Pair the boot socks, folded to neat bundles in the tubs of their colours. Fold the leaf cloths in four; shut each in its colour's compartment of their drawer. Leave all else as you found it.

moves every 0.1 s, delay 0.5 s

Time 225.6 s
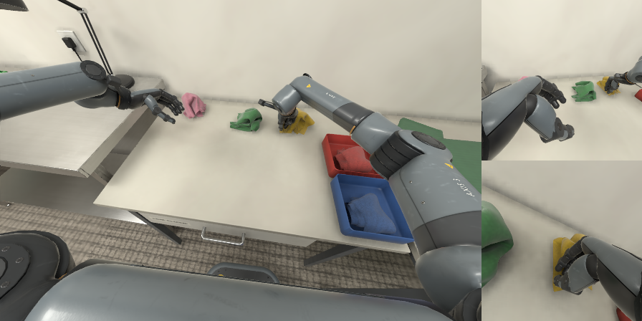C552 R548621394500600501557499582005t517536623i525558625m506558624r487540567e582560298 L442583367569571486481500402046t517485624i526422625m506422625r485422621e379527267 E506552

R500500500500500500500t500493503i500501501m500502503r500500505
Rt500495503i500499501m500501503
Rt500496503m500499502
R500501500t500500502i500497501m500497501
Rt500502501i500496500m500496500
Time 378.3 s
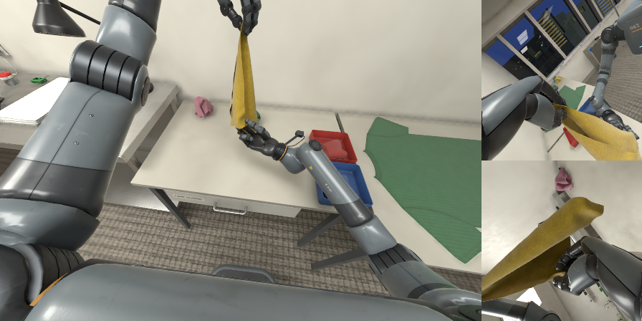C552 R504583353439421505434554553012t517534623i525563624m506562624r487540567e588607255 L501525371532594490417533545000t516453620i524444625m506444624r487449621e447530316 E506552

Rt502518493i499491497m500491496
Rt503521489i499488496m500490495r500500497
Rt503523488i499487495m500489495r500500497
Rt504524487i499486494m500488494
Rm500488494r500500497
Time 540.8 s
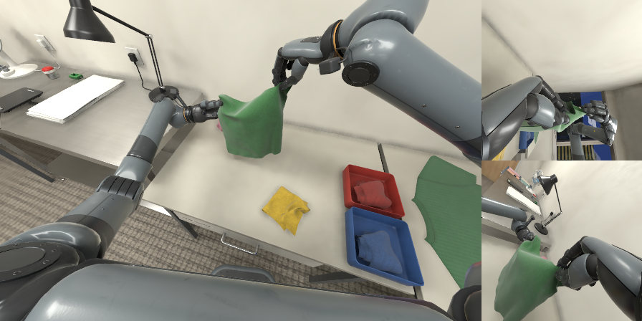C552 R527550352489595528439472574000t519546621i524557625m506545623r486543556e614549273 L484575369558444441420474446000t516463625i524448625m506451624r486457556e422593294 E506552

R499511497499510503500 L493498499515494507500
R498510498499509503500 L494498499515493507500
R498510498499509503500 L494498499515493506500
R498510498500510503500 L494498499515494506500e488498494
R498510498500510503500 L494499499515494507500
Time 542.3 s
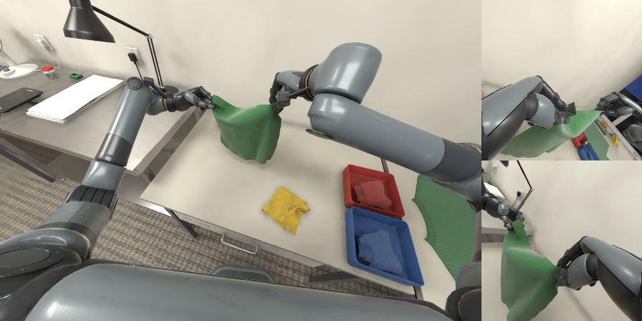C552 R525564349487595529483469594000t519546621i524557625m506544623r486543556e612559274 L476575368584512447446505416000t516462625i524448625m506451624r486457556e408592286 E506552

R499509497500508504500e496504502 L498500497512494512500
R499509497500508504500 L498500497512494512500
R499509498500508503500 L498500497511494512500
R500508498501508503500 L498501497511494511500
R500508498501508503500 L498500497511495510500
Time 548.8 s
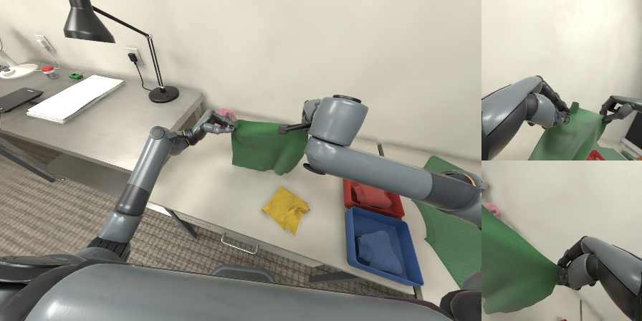C552 R550579343519594528515469594000t519546621i524557625m506544623r486543556e616564266 L492590357597509478476541412000t516462625i524449625m506451624r486457556e416611261 E506552

hold
hold
hold
hold
hold
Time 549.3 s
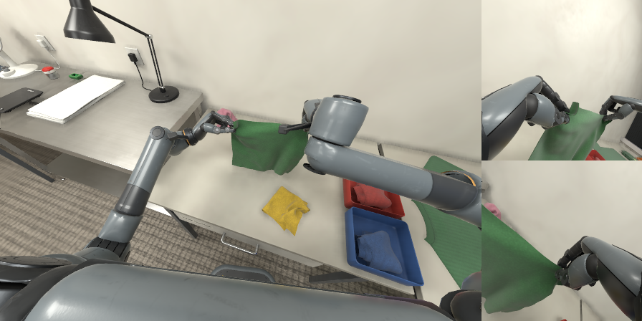C552 R550579343519594528515469594000t519546621i524557625m506544623r486543556e616564266 L492590357597510478476541412000t516462625i524449625m506451624r486457556e416611261 E506552

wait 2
R499504495501501500500 L499504495501500501500
R498508490502501500500 L498509490502500502500
R499512490502500500500 L498514491502500503500
R500513496502500499500 L500516496502500504500
R502515505502500499500 L502516505503500504500
R504515514e500502499 L503516513503499503500
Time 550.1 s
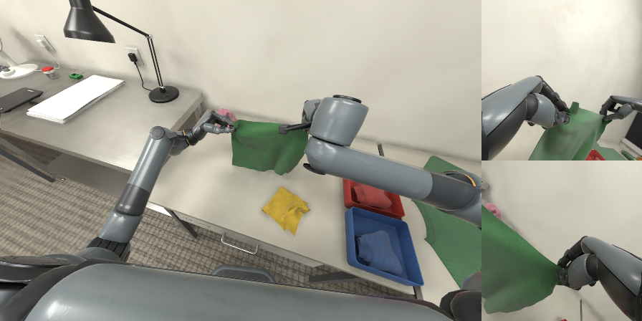C552 R550579343519594528515469594000t519546621i524557625m506544623r486543556e616564266 L492590356597510478476541412000t516462625i524449625m506451624r486457556e416611261 E506552

R505515521501500500500e499502501 L504515519503499503500
R505514524502500500500e497502504 L504514522502499504500
R505515524e497505503 L505513522502499504500
R506515524502500500500e496507503 L505513522503499504500
R506516522e496506503 L505514520504499504500
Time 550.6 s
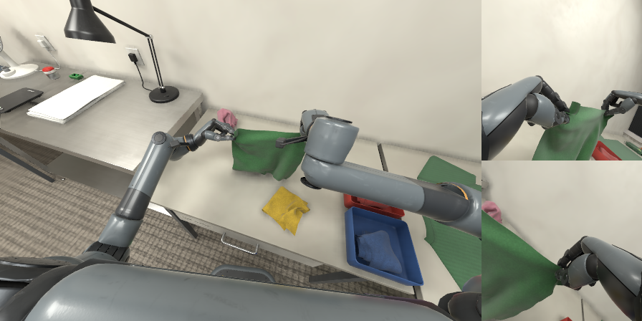C552 R550586342520593532515465592000t519546621i524557625m506544623r486543556e617567264 L492598355596517479473543414000t516462625i524449625m506451624r486457556e416612259 E506552

R505517520502500500500 L504515518504499505500
R504516519 L503515517504499505500
R504517518502500500500 L503515517504499505500
R504517519 L503515517505500505500
R505518519502500500500 L503516517505500506500
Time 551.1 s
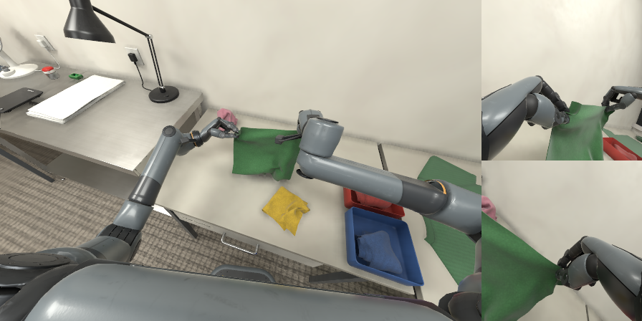C552 R553594354520592534515463591000t519546621i524557625m506544623r486543556e615569265 L495605367595524481472546416000t516462625i524449625m506451624r486457556e421611268 E506552

R505517519 L503516517504499506500
R505517518502500500500 L504516517504499505500
R504517517 L503516517505500505500
R504518516502500499500e494505505 L503517517505500506500
R504518516e494504506 L504517517506500507500
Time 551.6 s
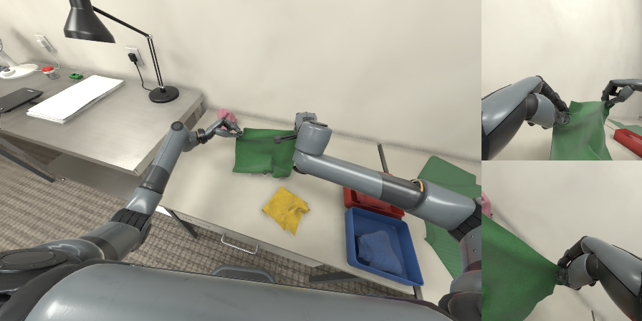C552 R555603365520591536515461591000t519546621i524557625m506544623r486543556e613573267 L497614376593533483468550420000t516462625i524449625m506451624r486457556e426608278 E506552

R504517516 L504516516506500508500
R504516514 L503515514506499508500
R504514512 L503513512505499507500
R503511508 L502510509504500505500
R502508506 L501507507504500504500
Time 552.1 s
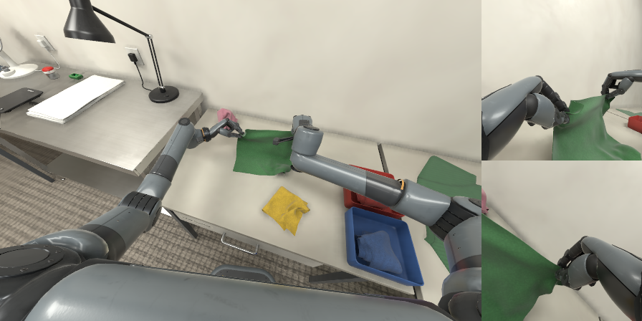C552 R557613374521590539515458589000t519546621i524557625m506544623r486543556e609576270 L499624385589543487463553424000t516462625i524448625m506451624r486457556e432603287 E506552

L500505504
R501501501
hold
L499499500
R501499499 L499499500
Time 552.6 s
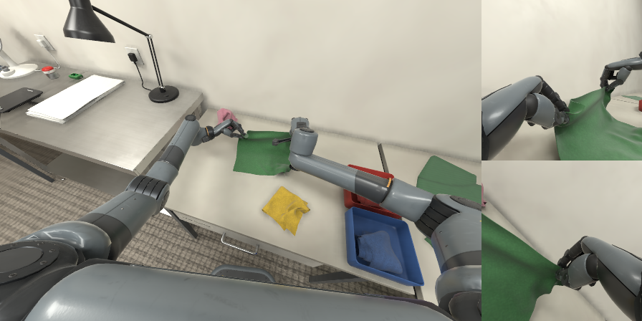C552 R559620381521590539515458589000t519546621i524557625m506544623r486543556e605579272 L501631392584554491457555429000t516462625i524448625m506451624r486457556e438596296 E506552

R499495497 L497494497499500499500
R497489494499500500500 L495489494497500498500
R494482489 L493483490496500496500
R492477486499501499500 L492479487496500494500
R492478485e505491501 L491478485495500493500
R493478485498501499500 L491478485494500493500e483510483
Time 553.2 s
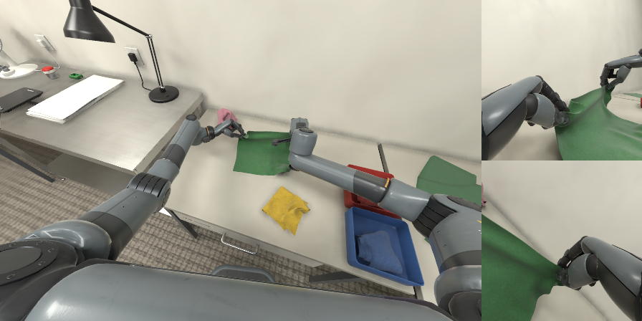C552 R559621381521590539515458589000t519546621i524557625m506544623r486543556e605580273 L501631393583555492456556429000t516462625i524448625m506451624r486457556e439595297 E506552

R493479484498501499500 L492479485495500493500e484508484
R493479484498501498500 L492479484495500493500
R493479484 L493480483495501493500
R494479484498500499500 L494480484495501494500
R495480483498500499500 L494480484495501494500
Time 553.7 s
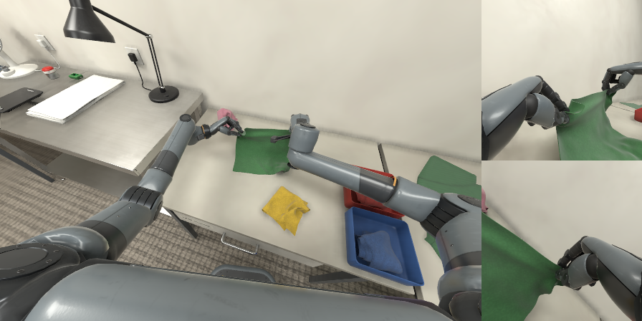C552 R556612376522590538515459590000t519546621i524557625m506544623r486543556e607577272 L497622388587548489461554425000t516462625i524448625m506451624r486457556e432601289 E506552

R495480482498501499500 L495480484495501494500
R494479482498501498500 L495481483495501495500
R494479481 L495481483495501495500
R494480480498501499500 L495482482495501494500
R495482480498501499500e502492502 L494483482495501494500
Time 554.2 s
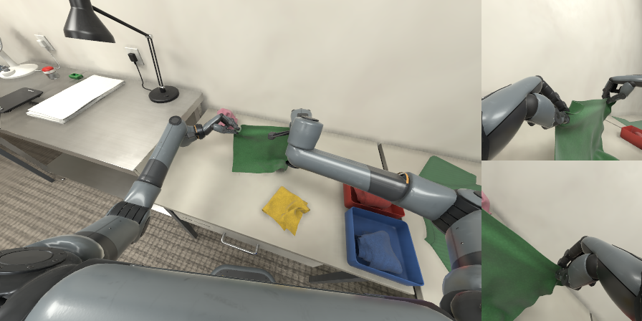C552 R552601367524591535515461591000t519546621i524557625m506544623r486543556e609573272 L494611379592536485467550420000t516462625i524448625m506451624r486457556e425605281 E506552

R495484480498501498500 L494485481496501495500
R495486479498501498500 L495486480496501495500
R494487477498501499500 L495488479497501496500
R494488477498500499500 L494488478498501497500
R494489476498500499500 L494489476498500497500
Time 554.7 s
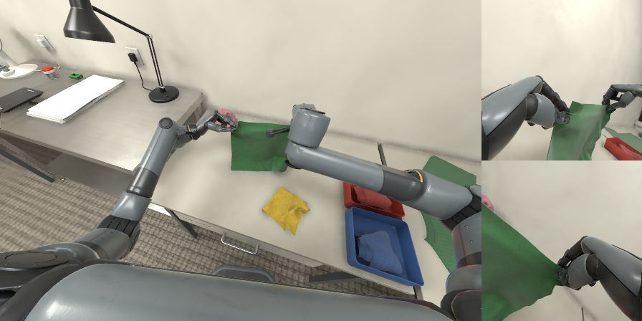C552 R549590357526591532515464592000t519546621i524557625m506544623r486543556e610570272 L491601370595525480471546416000t516462625i524449625m506451624r486457556e420608272 E506552

R494491475498501499500 L494490476498500497500e488502478
R495492477498501499500e498498504 L494492478498500498500e489501480
R495493480e497499504 L495494480498501498500e493501482
R495495485499500499500e492513503 L496496484
R497497489499500499500e487525501 L497498489499500499500
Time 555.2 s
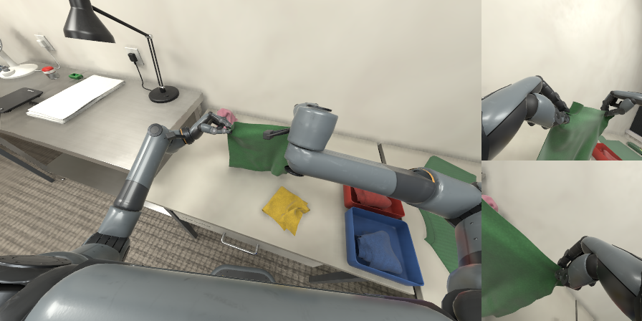C552 R546583345528591529515466593000t519546621i524557625m506544623r486543556e610568273 L488593358596517478473542414000t516462625i524449625m506451624r486457556e415610262 E506552

R499499494e490519500 L498499495
hold
R500500500499501499500 L500500500
hold
R500500500500500500500
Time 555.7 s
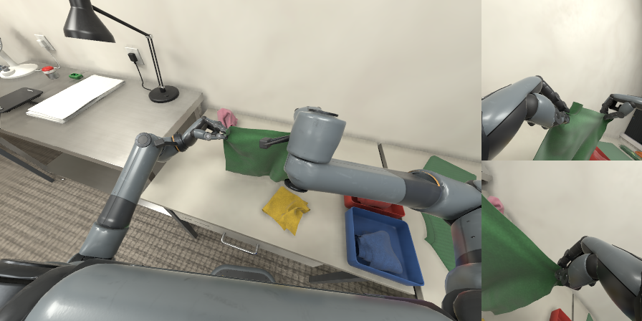C552 R543578334530592527515468593000t519546621i524557625m506544623r486543556e609570274 L486589347597512478474541412000t516462625i524449625m506451624r486457556e410611252 E506552

hold
hold
hold
hold
hold
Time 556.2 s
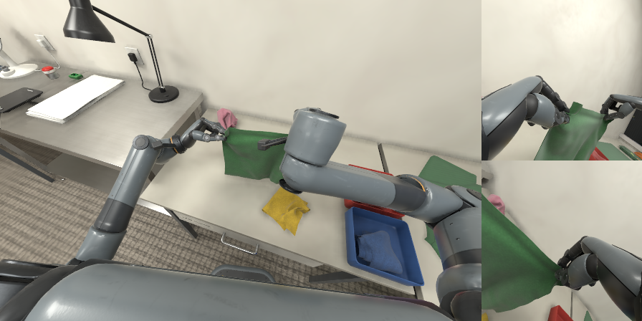C552 R543578332531592525516469594000t519546621i524557625m506544623r486543556e606575275 L485588346597512478475540412000t516462625i524449625m506451624r486457556e410611250 E506552

hold
hold
hold
hold
hold
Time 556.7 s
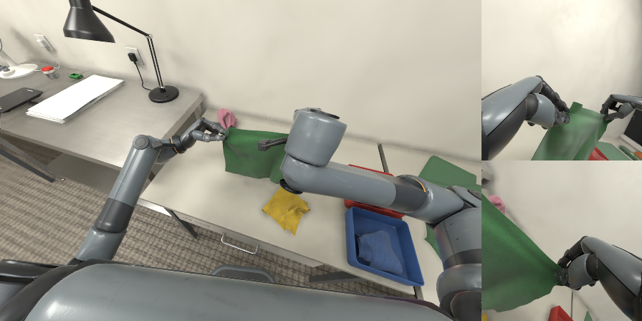C552 R543578332531592526516469594000t519546621i524557625m506544623r486543556e606575274 L485589346597512478475540412000t516462625i524449625m506451624r486457556e410611250 E506552

hold
hold
hold
hold
hold
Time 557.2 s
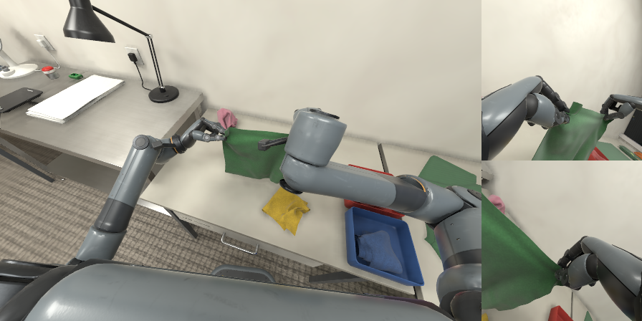C552 R543578332531592526516469594000t519546621i524557625m506544623r486543556e606575274 L485588346597512478475540412000t516462625i524449625m506451624r486457556e410611250 E506552

hold
hold
hold
hold
hold
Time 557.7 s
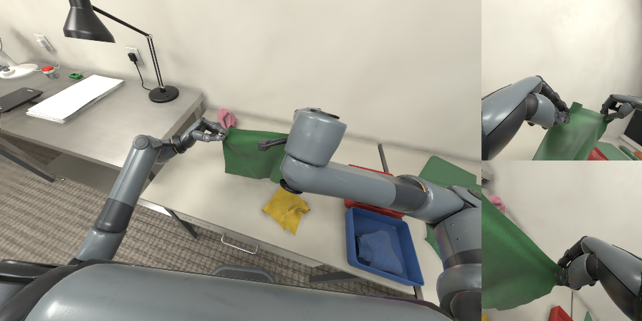C552 R543578332531592526516469594000t519546621i524557625m506544623r486543556e606575275 L485588346597512478475540412000t516462625i524449625m506451624r486457556e410611250 E506552

hold
hold
hold
hold
hold
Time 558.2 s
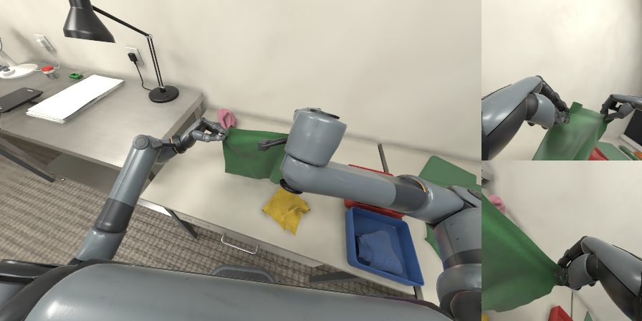C552 R543578332531592526516469594000t519546621i524557625m506544623r486543556e606575275 L485588346597512478475540412000t516462625i524449625m506451624r486457556e410611250 E506552

hold
hold
hold
hold
R500504502500502500500e501496501 L500503502
